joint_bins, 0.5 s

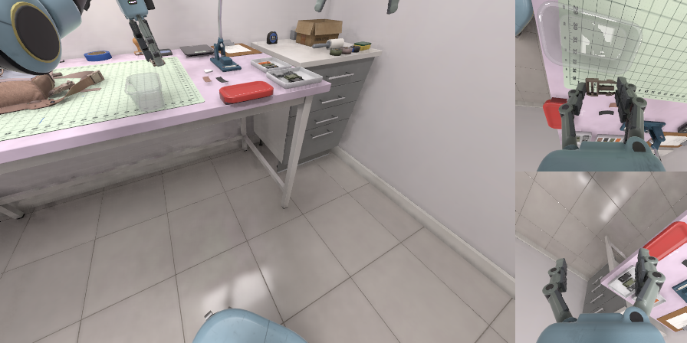R joints 93 -21 12 2 -105 22, 633 1 211, -4 0 -100, 0 100 0, 104. L joints 58 29 59 21 -112 -51, 601 491 106, 11 -2 -99, 58 81 5, 51. Torso joints 456. Camera 150 26 235, 66 23 -72, 33 -95 0

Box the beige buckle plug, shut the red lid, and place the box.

131 128 122 129 131 128 255 91 153 169 169 125 116 110 128
